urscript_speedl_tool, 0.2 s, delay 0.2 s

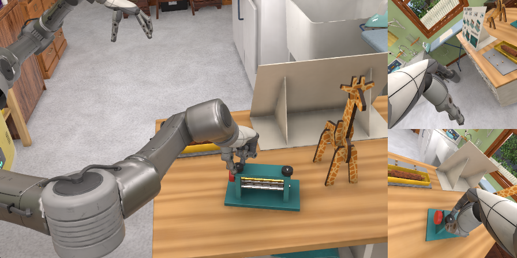R 56 646 800, 2 100 3, 65 -3 76, 11, tips 15 32 134, 16 70 135, 7 48 67, -11 47 60. L -256 492 1343, 0 100 0, -98 0 -17, 104, tips 9 10 133, 25 -112 135, 6 -113 135, -11 -113 131. Camera 758, -5 55 83, 100 8 0

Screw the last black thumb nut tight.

speedl(in_tool([0.002, 0.003, -0.004, 0.01, 0.00, 1.46]), a=5) # right
rq_move(255) # right
set_thumb([0.000, 0.000, 0.000]) # right
set_index([0.000, 0.000, 0.000]) # right
set_middle([0.000, 0.000, 0.000]) # right
set_ring([0.000, 0.000, 0.000]) # right
speedl(in_tool([-0.001, 0.001, 0.000, 0.00, 0.00, 0.00]), a=5) # left
rq_move(0) # left
set_thumb([0.000, 0.000, 0.000]) # left
set_index([0.000, 0.000, 0.000]) # left
set_middle([0.000, 0.000, 0.000]) # left
set_ring([0.000, 0.000, 0.000]) # left
